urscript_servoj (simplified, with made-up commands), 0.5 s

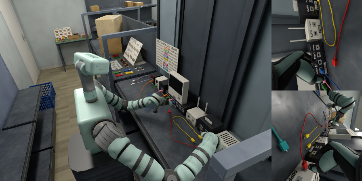R joints 40 54 -27 80 111 -65 -75, 588 -289 86, 63 1 -77, -1 100 0, 14, tips 13 21 104, 13 58 105, 5 37 62. L joints 38 9 -30 98 18 -111 29, 544 118 81, 31 63 -71, -89 45 0, 17, tips 13 -19 104, 13 -60 105, 5 -37 62. Torso joints 386. Base. Camera -9 -773 882, 27 80 -53, 93 -36 -7
right: servoj([0.7063, 0.9461, -0.4734, 1.3963, 1.9401, -1.1365, -1.3103])
right: rq_move(212)
right: set_thumb([0.013, 0.021, 0.104])
right: set_index([0.013, 0.058, 0.105])
right: set_middle([0.005, 0.037, 0.062])
left: servoj([0.6706, 0.1549, -0.5252, 1.7121, 0.3212, -1.9314, 0.5024])
left: rq_move(201)
left: set_thumb([0.013, -0.019, 0.104])
left: set_index([0.013, -0.060, 0.105])
left: set_middle([0.005, -0.037, 0.062])
set_torso([0.386])
set_base([0.000, 0.000, 0.0000])

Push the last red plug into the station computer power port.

right: servoj([0.7070, 0.9481, -0.4735, 1.4007, 1.9397, -1.1365, -1.3064])
right: rq_move(211)
right: set_thumb([0.013, 0.021, 0.105])
right: set_index([0.013, 0.057, 0.105])
right: set_middle([0.005, 0.037, 0.063])
left: servoj([0.7476, 0.0932, -0.5645, 1.5309, 0.2579, -1.9499, 0.6495])
set_base([0.000, 0.000, 0.0003])
